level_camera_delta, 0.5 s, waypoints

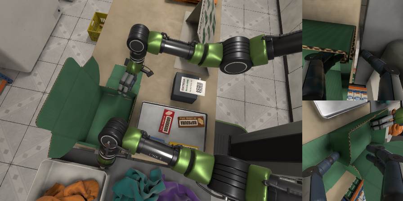R -74 649 279, -33 64 -69, -28 -77 -58, 59, tips 0 -39 145, 12 37 146, -12 37 146. L -146 705 26, -21 97 12, -23 7 -97, 40, tips 0 29 145, 12 -28 146, -12 -28 146. Base. Camera 727, 5 94 34, 100 -5 0

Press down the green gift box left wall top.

R500500500500500500501t500500500i500500500m500500500 L499433505502500500501t500500500i500500500m500499500 B500500500
